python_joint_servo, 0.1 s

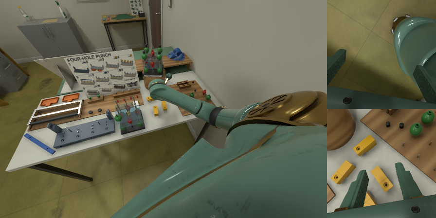R joints 26 33 -28 106 43 -128 -57, 497 -374 935, 38 -55 -74, -82 -57 0, 45. L joints -47 53 -14 126 39 -71 62, 97 335 749, 0 0 -100, 0 -100 0, 110. Torso joints 387. Base. Head -38 51. Camera 109 -47 1418, 49 -39 -78, -62 -79 0
right.servo_j([0.461, 0.577, -0.494, 1.849, 0.750, -2.231, -0.990])
right.gripper.move(0.045)
left.servo_j([-0.820, 0.925, -0.241, 2.192, 0.684, -1.231, 1.077])
left.gripper.move(0.110)
torso.move(0.387)
base.move(0.000, 0.000, 0.000)
head.move(-0.666, 0.892)

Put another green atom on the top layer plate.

right.servo_j([0.437, 0.662, -0.463, 1.771, 0.735, -2.108, -0.999])
left.servo_j([-0.820, 0.925, -0.242, 2.192, 0.684, -1.232, 1.077])
head.move(-0.664, 0.892)
